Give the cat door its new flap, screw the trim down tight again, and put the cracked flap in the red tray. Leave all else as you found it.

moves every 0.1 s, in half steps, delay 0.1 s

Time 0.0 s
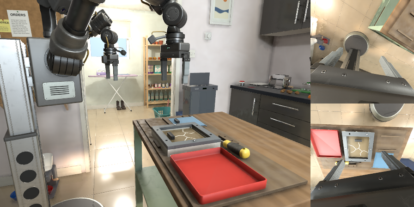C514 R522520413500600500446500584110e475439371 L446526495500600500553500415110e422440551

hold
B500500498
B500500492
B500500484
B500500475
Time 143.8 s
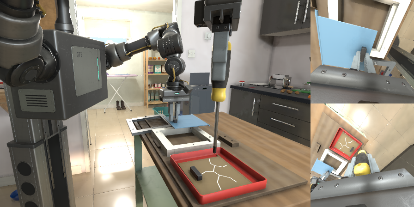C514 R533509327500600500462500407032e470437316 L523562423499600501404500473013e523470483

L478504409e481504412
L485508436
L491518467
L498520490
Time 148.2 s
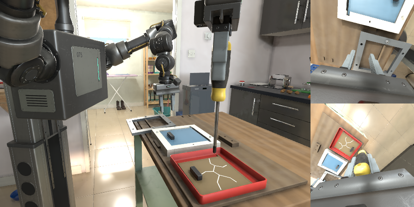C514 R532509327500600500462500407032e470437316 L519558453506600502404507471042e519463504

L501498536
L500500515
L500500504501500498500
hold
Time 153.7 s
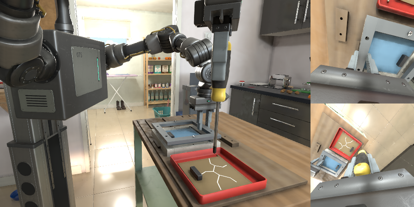C514 R532509327500600500462500407032e470437316 L553567415500600500404500472024e522477466

L498512499e502508496
L500510500e502508496
Le501504498
hold
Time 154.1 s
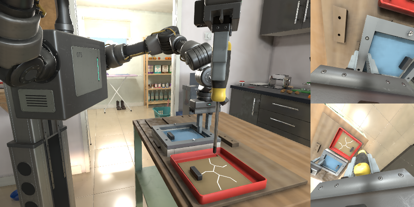C514 R532509327500600500462500407032e470437316 L553570416500600500404500471024e522479465

hold
L497500503
L495500502
L496500500
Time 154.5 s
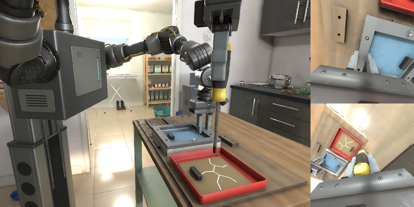C514 R532509327500600500462500407032e470437316 L553570416500600500404500471024e522478465

L500500496
L502500496
L504500500
L505500504500500500500
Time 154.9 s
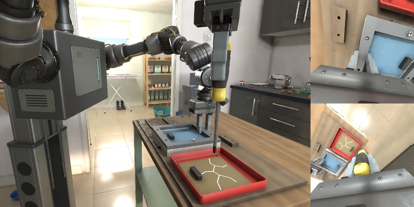C514 R532509327500600500462500407032e470437316 L553570415500600500404500472024e522479465

L502500505
L498500505
L497500503
L496500500
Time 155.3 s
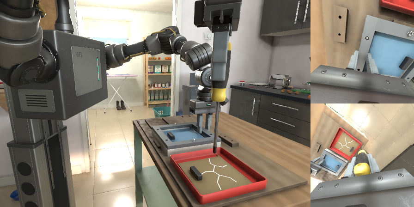C514 R532509327500600500462500407032e470437316 L553570416500600500404501471024e522478466

L499502497500500500515
hold
hold
hold
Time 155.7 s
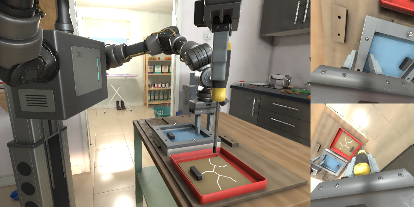C514 R532509327500600500462500407032e470437316 L553571416501600500404501471039e522479465

hold
hold
R497502516500498500500 L499484502
R497506536500496500500 L497466501
R494510570500492500500 L494448504494500499500
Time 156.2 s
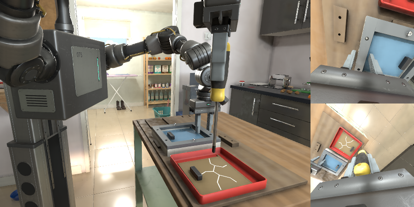C514 R532509329500600500463500407032e470437316 L553569416501600500404501471039e522478465

R493514598500488500500 L488444508488500497540
R491518617500484500500 L474458519475500493540
R490520623500484500500 L457478527461500489540
R491520626502484501500e530498549 L445490534449500486540
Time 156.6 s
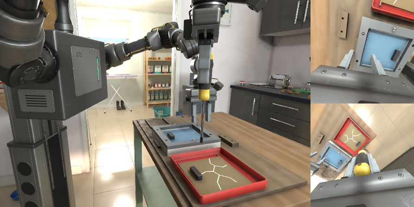C514 R531513348500600499471499404032e473437320 L549560417504599488404501471058e522472476

R493520626502484501500 L439492534443500485540e501538687
R491518626502482501500 L434490534440500486531e486554685
R489520620500484500500 L434488534441500484500e473572670
R489522620500484500500 L435488532443500485500e461586658
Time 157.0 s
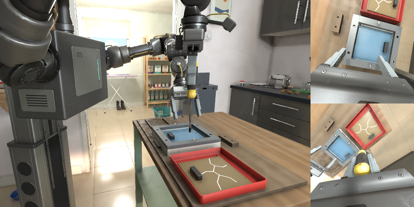C514 R529517374500600499483499401032e480437331 L537557424515586452404500471102e523478513

R490522623502484501500 L439490532447500487500
R492520624502484501500 L455492526460502491500
R493520622500484500500 L472494518475500493500
R492522619501484498500 L487498505486500496500
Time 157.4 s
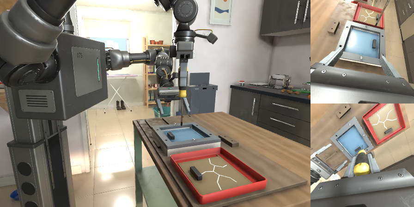C514 R527521399500600499494499400032e487439347 L526555430522565427404500471110e514495540

R491520617503484499500 L496500500
R490518608502486501500
R492516595500486500500
R496514566
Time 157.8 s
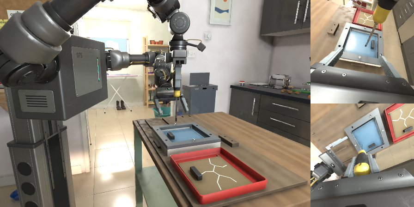C514 R525526422499600500505500400032e491442367 L525555430523562425404500471110e512499544

R498512534501496498500
R499510508e501500507
R499508497
hold
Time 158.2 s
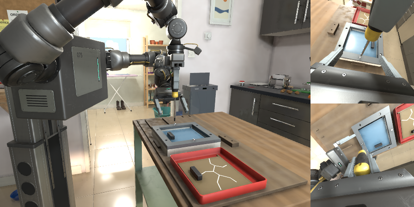C514 R525528429500600500508500400032e492444375 L525555431523562425404500471110e512499544

hold
hold
hold
hold
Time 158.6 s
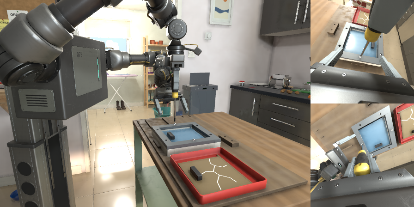C514 R525529429500600500508500400032e492444375 L525555431523562425404500471110e512499544

hold
hold
R500504500500458500500
R502508501500416500500
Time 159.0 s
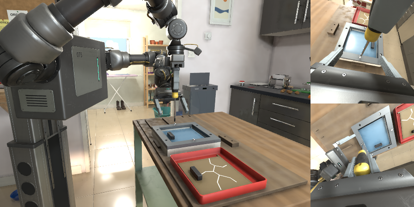C514 R525529429500600500510500400032e492444375 L525555431523562425404500471110e512499544

R501506498500394500500
R501502498502394501500
R501500498502396501500
R502498496500396500500
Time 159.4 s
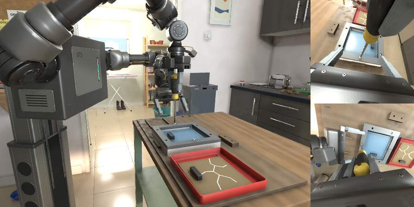C514 R525530429500600500574500433032e490442376 L525555431523562425404500471110e512499544

R502498496500394500500e475476515
R501500498500402500500
R500506500500436500500
R500512500500474500500
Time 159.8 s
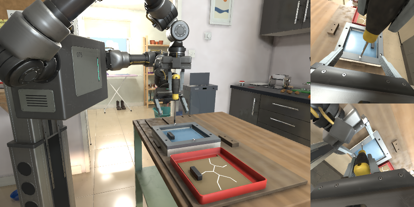C514 R525530428500600500600500496032e486437379 L525555431523562425404500471110e512499544

L500500500
R500510500
hold
R502510501500502500500
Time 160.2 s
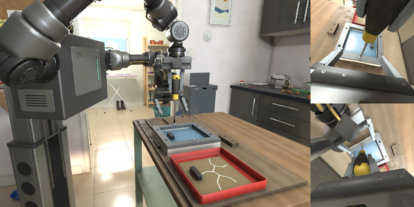C514 R525530428500600500600500502032e485437380 L525555431523562425404500471110e512499545

hold
R500504500
R500494500
R500490500
R500490500
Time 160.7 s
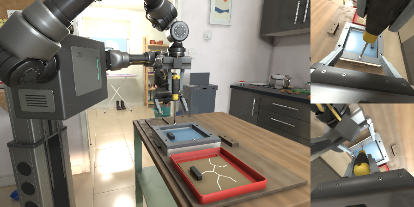C514 R525530428500600500600500501032e485437380 L525555431523562425404500471110e512499545

hold
hold
hold
R502500501
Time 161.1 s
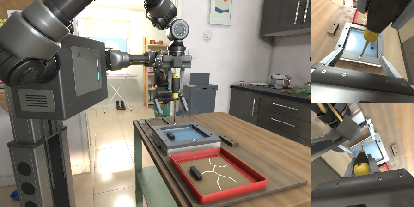C514 R525529428500600500600500501032e485437379 L525555431523562425404500471110e512499545

R501502503
R501508503
R500514500
R500512500
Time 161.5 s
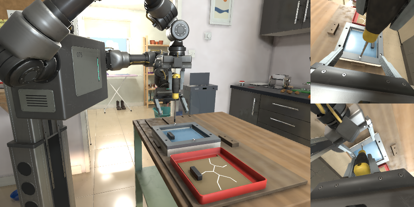C514 R525530429500600500600500501032e485437380 L525555431523562425404500471110e512499545

hold
hold
hold
R500504500502546501500
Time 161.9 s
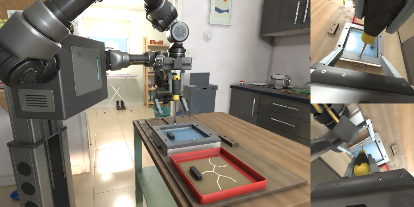C514 R526531428500600499600500501032e485438380 L525555431523562425404500471110e512499545

R500506500502596501500
R500506500502620501500
R498504499502622501500
R498504499502622501500
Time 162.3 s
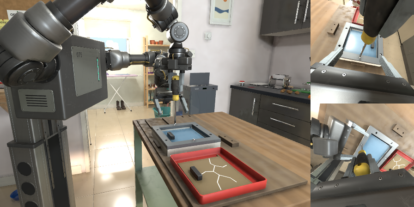C514 R525531429500600500581500441032e489441378 L525555431523562425404500471110e512499545

R500504500500624500500
R500504500500626500500e519524491
R500504500500624500500
R500504500500624500500
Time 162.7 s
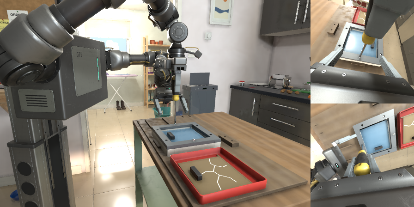C514 R525531429500600500507500400032e493446375 L525555431523562425404500471110e512499545

R500504500500624500500e513518500
R502504501499624502500e506510501
R502504501499624502500e500502504
R500504500499624502500e503504503
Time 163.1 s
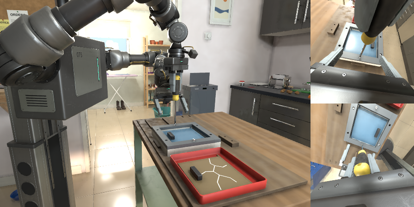C514 R526531429500600501428500430032e496449374 L525555431523562425404500471110e512499545

R500504500498624499500e501502503
R500504500499626502500e503504503
R501504498499616502500e501504503
R501504498499576502500
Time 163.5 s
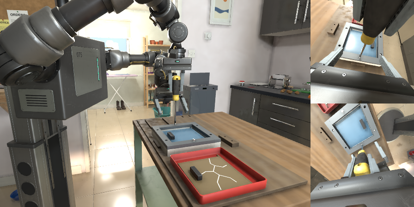C514 R526531429500600501401500510032e496449375 L525555431523562425404500471110e512499545

hold
hold
hold
R498496499
R500490500499492502500
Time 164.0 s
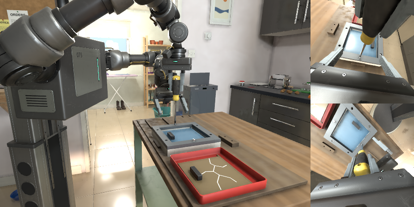C514 R526531429500600501405500532032e496450375 L525555431523562425404500471110e512499545

R499490502500452500500
R499494502500408500500e482474510
R496498500500382500500
R497498501501378498500
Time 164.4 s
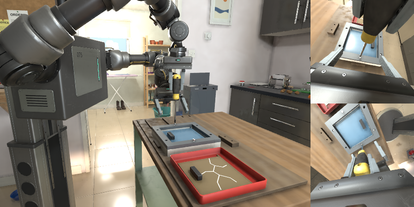C514 R526530430499600500400499490032e494447376 L525555431523562425404500471110e512499545

R498500499501376498500
R497500497500378500500e475474511
R497498497500376500500
R496498498501378498500
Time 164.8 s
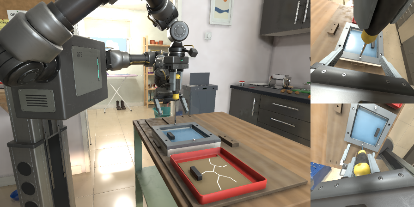C514 R526530429499600500444500417032e490442378 L525555431523562425404500471110e512499545

R499498497501378498500
R499500497500378500500e475476517
R502500496500378500500e482484511
R501498498500376500500e495494502
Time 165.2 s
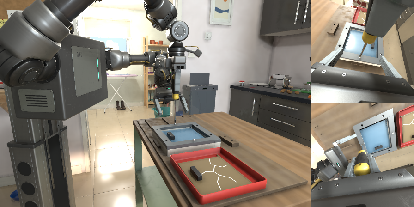C514 R525530429500600500527500404032e485437380 L525555431523562425404500471110e512499545

R501498498500376500500
R502500496500376500500e498498499
R502500496500378500500e502502496
R503500499502378501500e505506494
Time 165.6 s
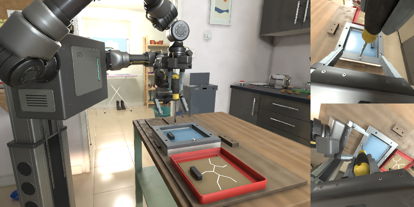C514 R526530428500600500591500459032e484436381 L525555431523562425404500471110e512499545

R503498499500378500500e500500500
R503498499500378500500e499500502
R502498501500378500500e502500501
R501500503500376500500e502502501
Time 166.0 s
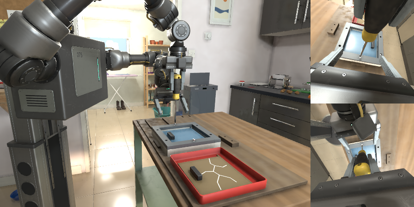C514 R526530428500600500590500543032e484436381 L525555431523562425404500471110e512499545

R501500503500376500500
R502502501500384500500e489494510
R500506500500426500500
R497512501500470500500
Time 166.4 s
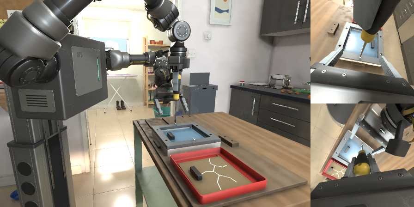C514 R527530429500600500530500595032e483436382 L525555431523562425404500471110e512499545

R500510500500494500500
R500506500
hold
hold
R500506500500550500500
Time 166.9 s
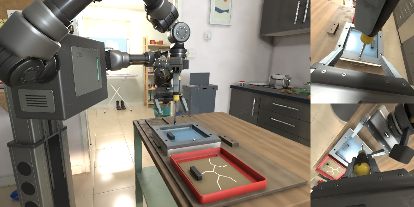C514 R526531429500600500524500597032e483436383 L525555431523562425404500471110e512499545

R499506497500598500500
R499506497502624501500
R499506497502624501500
R498506499502626501500
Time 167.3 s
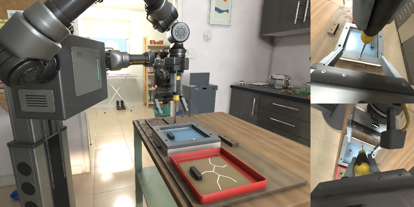C514 R526531429500600499570500571032e486438380 L525555431523562425404500471110e512499545

R498506499502626501500
R497506501502624501500 L500500500
R497506501502624501500
R497506501502624501500
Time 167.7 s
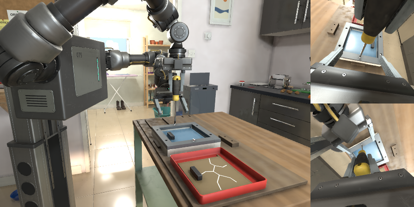C514 R526531428500600499600500492032e491443377 L525555431523562425404500471110e512499545

R499506502502626501500
R499506502502626501500e519524491
R499506502500626500500
R498506504500624500500e509512495
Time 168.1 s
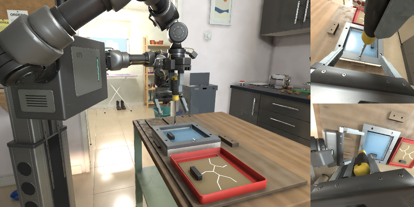C514 R525531429500600500558500419032e495448375 L525555431523562425404500471110e512499545

R501506503500624500500e503504499
R501506503500624500500e504506500
R501506503500626500500e502504501
R503506503500626500500e500502500
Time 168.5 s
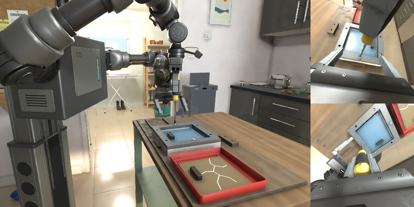C514 R525531429500600500476500403032e496449375 L525555431523562425404500471110e512499545

R504506502500626500500e502504501
R504506502500626500500e502504501
R504506502500624500500e503506497
R504506500500626500500e503504499
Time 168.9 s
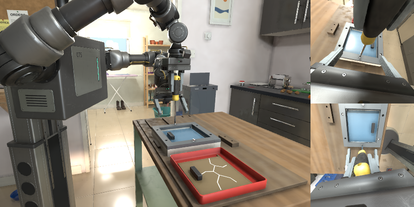C514 R526531430500600500410500457032e496449375 L525555431523562425404500471110e512499545

R503504499500618500500
R503498499500578500500
R501492498500524500500
R500490500500458500500
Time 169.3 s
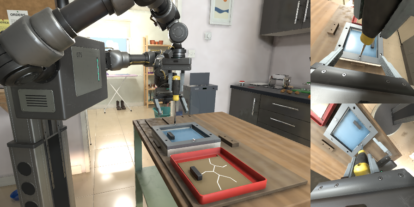C514 R526531430500600500404500530032e497451375 L525555431523562425404500471110e512499545

R497494501501408498500
R496496500501384498500
R496498498500380500500
R498498499500378500500
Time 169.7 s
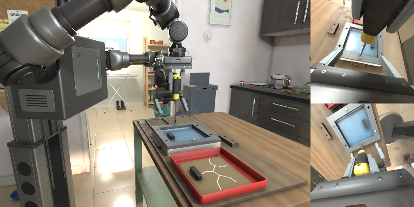C514 R526530430500600500402500479032e494448376 L525555431523562425404500471110e512499545

R498500499500378500500e478472510
R496500498500376500500
R497498497500376500500
R499498497500378500500
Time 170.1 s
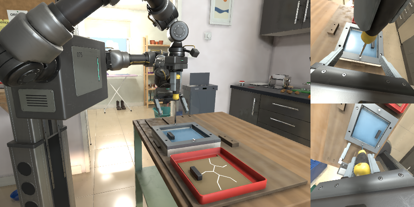C514 R525530429500600500453500412032e490442377 L525555431523562425404500471110e512499545

R499498497500378500500e475476511
R499500497502378501500
R501500498502378501500
R502498496501378498500e489488506
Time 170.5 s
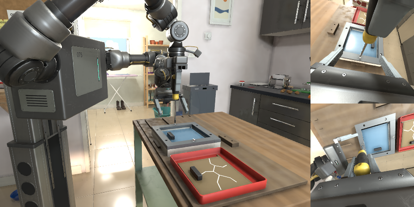C514 R525530429500600500538500407032e486438380 L525555431523562425404500471110e512499545

R502498496501376498500e496496500
R501498498500378500500e501500498
R503500499500378500500e499500502
R503500499500376500500e499500502
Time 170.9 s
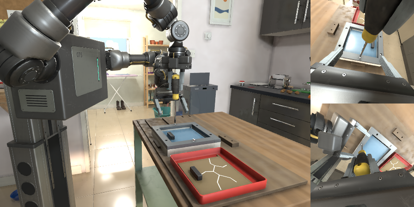C514 R525530428500600500595500469032e484436380 L525555431523562425404500471110e512499545

R503500499500376500500e502502501
R502498501500378500500e502502501
R502498501500378500500e501502503
R501500503500376500500
